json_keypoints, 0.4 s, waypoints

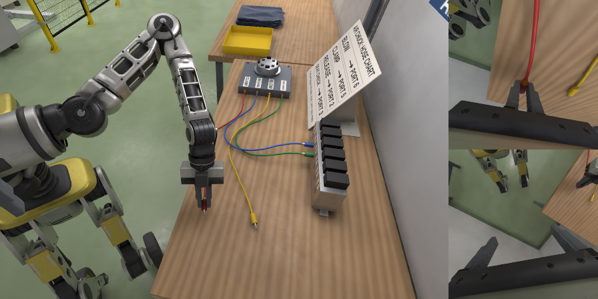R 335 65 391, 0 0 -100, 0 100 0, 110. L 280 400 53, 36 -22 -91, 53 85 0, 14. Base. Camera 605 272 665, -57 34 -75, 53 85 -1
{"right": {"points": [335.1, 64.5, 511.5, 335.1, -0.4, 391.5, 335.1, 129.6, 391.5]}, "left": {"points": [236.9, 427.0, 161.4, 288.9, 414.7, 52.6, 270.8, 385.5, 52.7]}, "base": [0.0, 0.0, 0.000]}

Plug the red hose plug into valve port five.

{"right": {"points": [335.3, 64.8, 511.4, 335.2, -0.2, 391.4, 335.2, 129.8, 391.4]}, "left": {"points": [250.6, 508.2, 167.5, 301.4, 518.0, 58.8, 301.3, 497.5, 58.8]}}
